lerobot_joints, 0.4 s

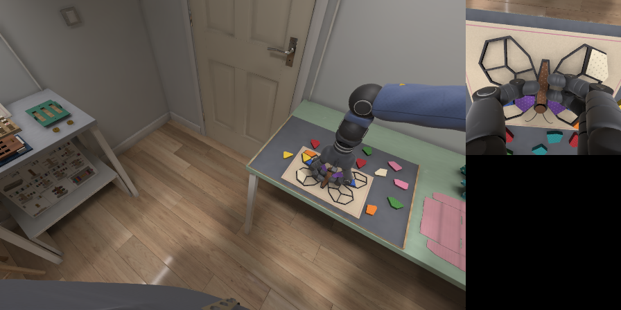R joints 94 27 -112 104 -71 -2 84, 725 -91 25, 0 -1 -100, 15 99 -1, 11, tips 0 -18 158, 15 16 160, -15 15 160. Torso joints 683. Camera 129 29 717, 60 29 -75, 43 -90 0
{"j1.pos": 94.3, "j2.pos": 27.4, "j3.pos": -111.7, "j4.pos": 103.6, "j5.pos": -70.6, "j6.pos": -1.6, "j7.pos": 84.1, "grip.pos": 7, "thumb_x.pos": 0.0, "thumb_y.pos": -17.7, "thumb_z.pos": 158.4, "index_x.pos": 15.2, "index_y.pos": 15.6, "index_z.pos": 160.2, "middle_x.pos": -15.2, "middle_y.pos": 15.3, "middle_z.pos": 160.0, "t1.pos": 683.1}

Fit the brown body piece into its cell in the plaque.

{"j1.pos": 94.2, "j2.pos": 27.3, "j3.pos": -111.7, "j4.pos": 103.5, "j5.pos": -70.6, "j6.pos": -1.6, "j7.pos": 84.1, "grip.pos": 5, "thumb_x.pos": 0.0, "thumb_y.pos": -16.3, "thumb_z.pos": 157.8, "index_x.pos": 15.2, "index_y.pos": 14.1, "index_z.pos": 159.7, "middle_x.pos": -15.2, "middle_y.pos": 14.2, "middle_z.pos": 160.0, "t1.pos": 683.1}
